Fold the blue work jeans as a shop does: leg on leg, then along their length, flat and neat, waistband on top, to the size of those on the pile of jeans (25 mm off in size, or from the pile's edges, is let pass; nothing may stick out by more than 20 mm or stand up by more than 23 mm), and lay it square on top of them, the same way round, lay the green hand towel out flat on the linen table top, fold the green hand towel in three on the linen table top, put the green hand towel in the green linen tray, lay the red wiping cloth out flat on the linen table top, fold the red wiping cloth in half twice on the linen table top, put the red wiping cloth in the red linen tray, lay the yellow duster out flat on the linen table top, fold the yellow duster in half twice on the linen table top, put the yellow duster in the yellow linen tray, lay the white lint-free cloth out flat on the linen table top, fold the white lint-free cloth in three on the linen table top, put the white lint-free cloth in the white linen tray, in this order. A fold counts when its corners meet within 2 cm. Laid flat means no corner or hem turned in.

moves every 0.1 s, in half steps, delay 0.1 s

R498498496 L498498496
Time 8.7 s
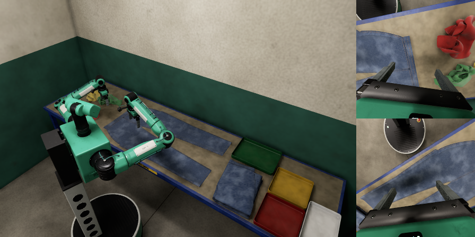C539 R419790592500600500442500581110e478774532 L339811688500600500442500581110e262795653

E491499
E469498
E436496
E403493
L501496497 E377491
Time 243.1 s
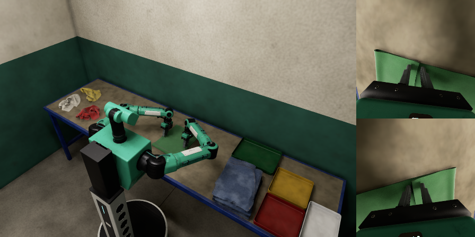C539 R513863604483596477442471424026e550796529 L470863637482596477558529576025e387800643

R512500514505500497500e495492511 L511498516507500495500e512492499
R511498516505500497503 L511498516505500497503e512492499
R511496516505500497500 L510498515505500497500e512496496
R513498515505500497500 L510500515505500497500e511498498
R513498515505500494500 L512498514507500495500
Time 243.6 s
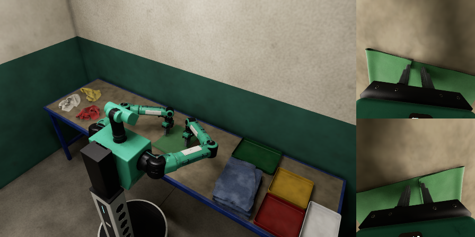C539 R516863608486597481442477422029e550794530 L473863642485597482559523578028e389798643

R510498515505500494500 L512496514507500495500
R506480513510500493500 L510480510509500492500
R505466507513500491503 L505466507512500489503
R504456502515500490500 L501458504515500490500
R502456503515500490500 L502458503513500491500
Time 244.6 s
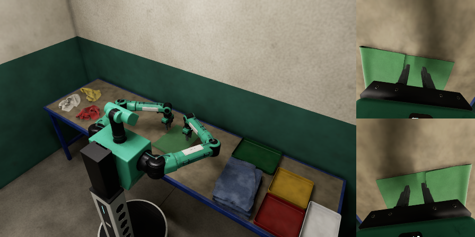C539 R520850613500600499440500420032e553787526 L476850646499600500560500580031e384791645

hold
R492504491500500500503e498498501 L493504490500500500503
R483510483500500500493 L486508480500500500493
R479514476 L482514474
R478518472500500500486 L481518469500500500486
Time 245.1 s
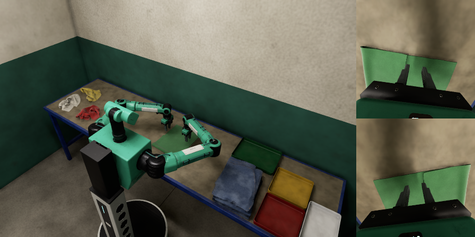C539 R518851611500600500440500420025e553786525 L475852644500600500560500580024e383791645

R477520470 L480520468
R474520469500500500496 L479520466500500500496
R475522471 L481522469
R479526476 L482526474
R486534483 L486532480
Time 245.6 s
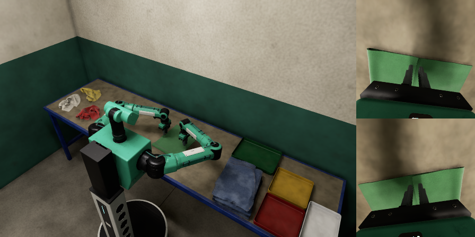C539 R512858603500600500440500420016e555790522 L470858635500600500560500580015e378795645

R490536490 L492536488
R494532492 L494532492
R495522493e498506504 L494522495
R497510495 Le503502501
L498502497
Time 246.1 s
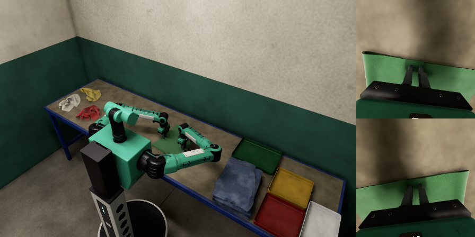C539 R510866601500600500440500420016e554794521 L468866633500600500560500580015e377799645

L499502498
hold
hold
L499500498
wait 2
L499500498
R499498498 L499498498
hold
R501500502 L500500500
R504500502 L502500503
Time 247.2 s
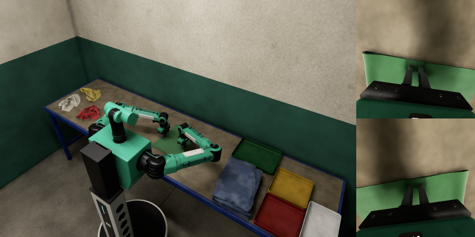C539 R510865601500600500440500420016e554793521 L468865633500600500560500580015e377799645

R505500504 L503500505
R505500504 L503500505
R503500505 L502500503
R503498505 L502498503
R505498504 L502500506
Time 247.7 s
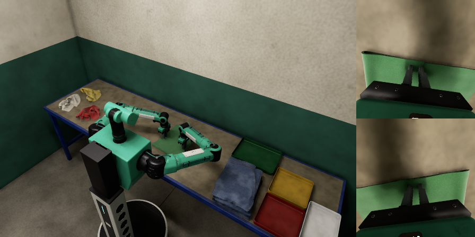C539 R511866602500600500440500420016e554794521 L469866634500600500560500580015e378799645

R505500504 L503500505
L501500502
hold
hold
R500484500 L500484500
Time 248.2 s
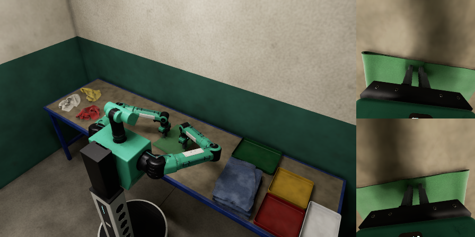C539 R512865603500600500440500420016e554794522 L470865635500600500560500580015e378799645

R502470503500500500504 L501470502500500500504
R511462516 L510462515
R520464530500500500504 L520462530502500499508
R530468540 L528468541
R532472543500500500504 L531474544500500500504
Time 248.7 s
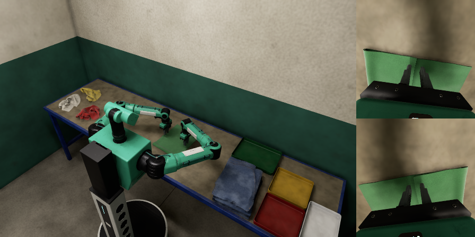C539 R515858608500600500440500420024e554791523 L473858640500600501560500580023e380795645

R535474544 L531474544
R533476541 L528474541
R527478532e487486526 L523478533
R519484524 L515484526
R508492512 L507492514
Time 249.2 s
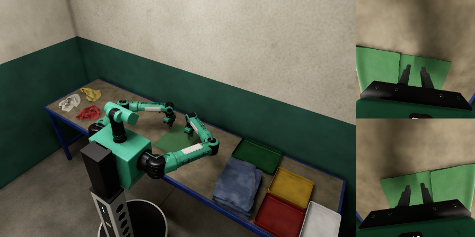C539 R524852619500600500440500420028e551787529 L481852651500600500560500580027e387792644

R501496502500500500505 L502496503502500499505
hold
R499498498500500500497 L498498497500500500500
hold
hold
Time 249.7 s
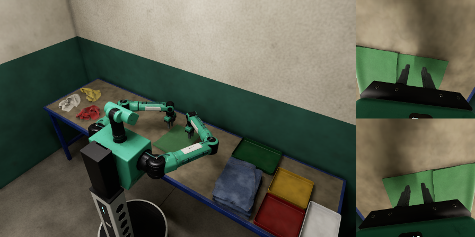C539 R525852620500600499440499420030e550787530 L481852652500600500560500580032e389792644

hold
R508500509 L508500512498500501503
R520502522498500501500 L517502525
R529506536497500502500 L526506538497500502494e544496486
R535508544495500503500 L531508544495500503500
R536508545495500503500 L533506548495500503500
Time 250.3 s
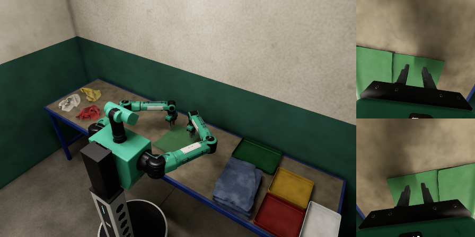C539 R529852624499600498440497420030e548787534 L485853657499600498560502580032e394791642

R537508543495500503500 L530506547497500502500
R537508543497500502500 L530506547498500504500
R537512543497500502500 L532510546498500504500
R532524536497500502500 L528522537497500502500
R523536526 L518536526498500501500
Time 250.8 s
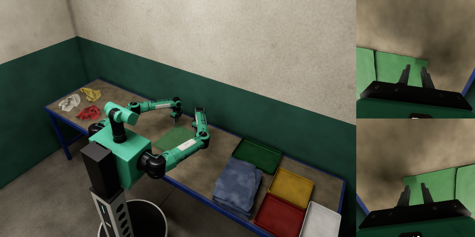C539 R539856637495600493440491420030e536790548 L494855671495600494560508579029e413791634

R509536513499500498500 L506538513
R501530502 L499530503
R498514497 L494514499
L494504495
hold
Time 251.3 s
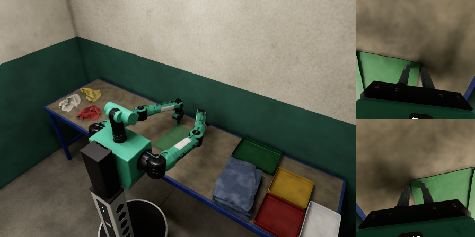C539 R542864641494599491440489421030e527794555 L497863675494600492560510579029e424794625

hold
hold
R498498497
L494496495
R497498495 L493496493
R497496495
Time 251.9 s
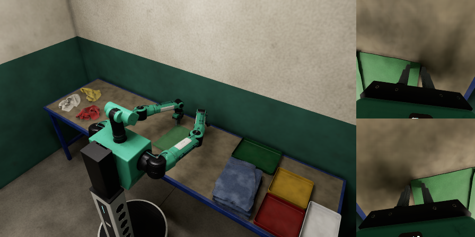C539 R542864641494599492440490421030e527794554 L497864675494600493560509579029e423794626

hold
hold
hold
R498502494501500502500 L497502495
R500506493 L495506496
R502508492 L497510495
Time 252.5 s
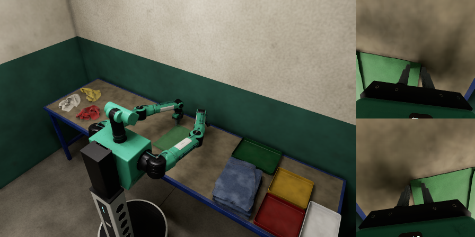C539 R542864641494599492440490421030e528794554 L497864675494600493560509579029e423795627

R498508494 L497508495
R498508497 L497506495
R498506497 L493504497500500500500
R498504497 L495504496
L495504496
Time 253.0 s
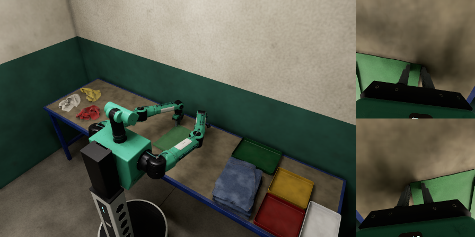C539 R543866640494599492440490420030e528795554 L497866675494600493560509579029e424796625

R498504497500502500500
hold
hold
hold
L492504496
L491504497498500501500
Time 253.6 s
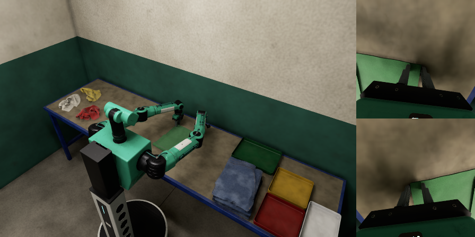C539 R543867640494600493440490421030e528796554 L497867675494600493560509579029e425796624

hold
R499504496500500500496 L492502496499500503497
R497504495498500501500 L491502494499500503500
R497504495497500502494 L493502493497500502495
R495502493495500503500 L493504493495500503500
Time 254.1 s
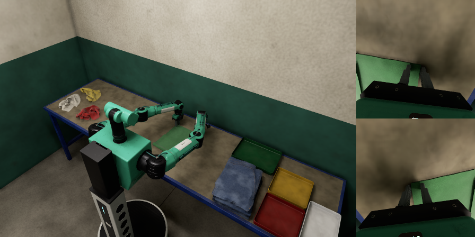C539 R543867640493599492440490421026e528796554 L496867675493599492560510579026e426796624

R494502492495500503496 L490502490496500505496
R497504492495500503500 L489502488
R497502492494500502500
hold
R497504495
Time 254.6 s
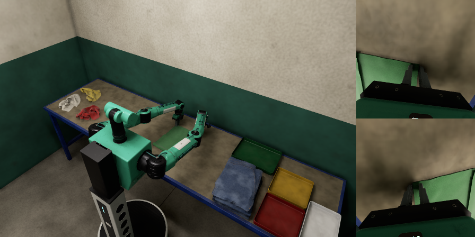C539 R542867640490599489440485421017e524796556 L496867674491599489560514579017e432795619

R498504494500500500500
hold
hold
R493490490500500500491 L490490490500500500491
R489474484500500500491 L486474483500500500491
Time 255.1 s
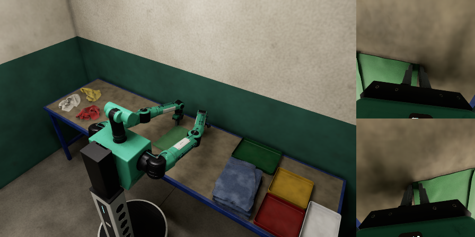C539 R542867639491599488440485421017e524796556 L496867674491599489560514579017e431795619

R485456481501500497495 L478456479499500498492
R481444479502500496493 L477442474501498497493
R480442475503500498500 L478442472502498496500
R481444472505500497500 L478446469502500496500
R480450470507500495500e538476464 L476450468507500495500e446482530
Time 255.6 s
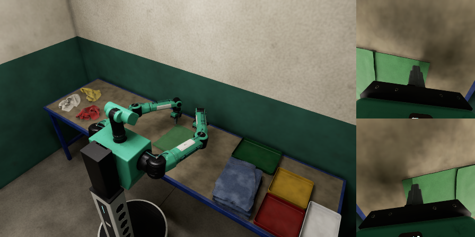C539 R538856635493599490440488421000e536791547 L492856669493599491559512580000e411793634

R476454468508500494500e539476461 L473452468508500494500e442482528
R473456465510500493500 L471456464509500492500e441486527
R471460462510500493500 L471460462509500492500
R470462460510500493500 L470462460509500492500
R468470457510500493500 L469468458510500493500
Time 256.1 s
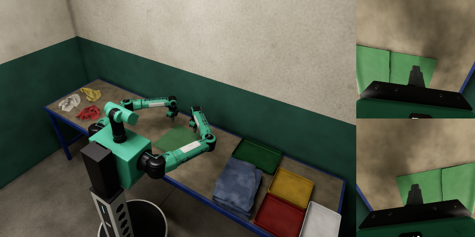C539 R532844626499600498440498420000e547785535 L485844660499600499560501580000e394789643

R468474457510500493500 L469472458510500493500
R467476455510500493500 L468476457510500493500
R465482456510500493500 L465482453507500493500
R464486455510500493500 L465486453507500493500
R464490452507500493500 L465490453510500493500e463496506
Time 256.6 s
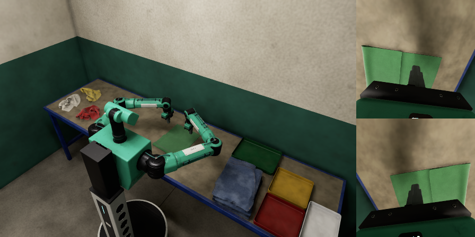C539 R523837615507599508440511421000e555783524 L477837649506599508559490580000e380788646

R464492452507500493500 L464492452510500493500
R465498453510500493500e512494475 L466498451510500493500
R464504452510500493500 L466504451510500493500
R464506452510498493500 L464506452510500493500
R464510452510500493500 L465508453507500493500
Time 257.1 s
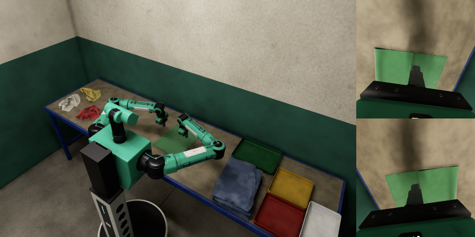C539 R514836602514598517441522422000e558782515 L468837636513597518558478578000e370788648

R465514453510500493500 L467516455507500493500
R468520457509500492500 L468522457510500493500
R469526458509500492500 L468526457512500492500e482512498
R469528458510500493500 L470528457512500492500
R470532460512500492500 L472532459510500493500
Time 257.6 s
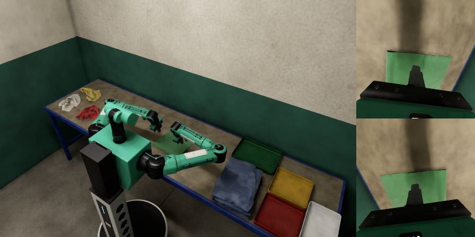C539 R505841590521594526443533425000e560785511 L459841624520594527556466576000e363791647

R475538464510500490500 L474538462510500493500
R476542468510500490500 L477544467512500492500
R478544472510500493500 L481546472512502492500
R480548475510500493500 L483548475512502492500
R485548479512500492500 L486548480510500490500
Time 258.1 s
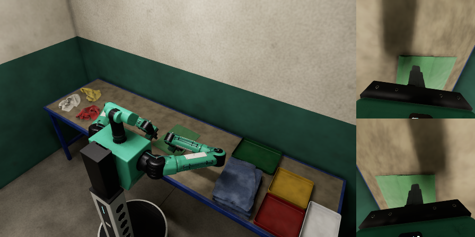C539 R498852581528589536446545429000e559793509 L453852615527589536553455571000e360799646

R487540485510498493500 L490542485507500493500
R490530490505500494500e495516503 L490530490505500497500
R495516493e496506505 L494514495503500498500
L498504497
hold
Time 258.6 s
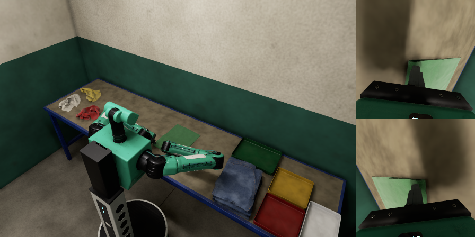C539 R496861578532585542449553432000e557800510 L450862612532585542551447568000e359806644

hold
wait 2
R500498500 L500498500
L503498501
R500500500 L503500501
L500500500
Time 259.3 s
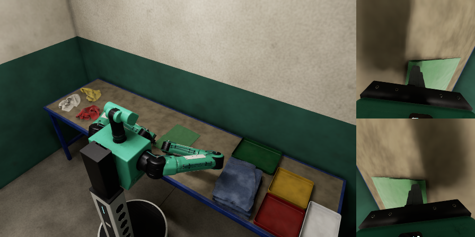C539 R496861578532585542449553432000e558800510 L451862612532585542551447568000e359806644

hold
hold
R502490503495500506514 L501490502495500506514
R506480508485498513520 L505480507487500514520
R509474513478498518500 L511474512479500519500
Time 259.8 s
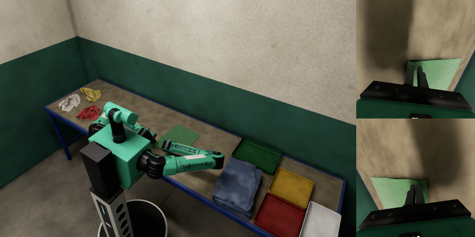C539 R496860579530587539447549431014e558799509 L451861613529587539552451570019e359805644

R515472521476500521500 L515472519475498520500
R530478540481500518500 L529474538478498518500
R543484558485500513504 L543482558484500511504
R548490566485500510500 L548488566487500509500e528478505
R552490571487500509500 L549490568487500509500
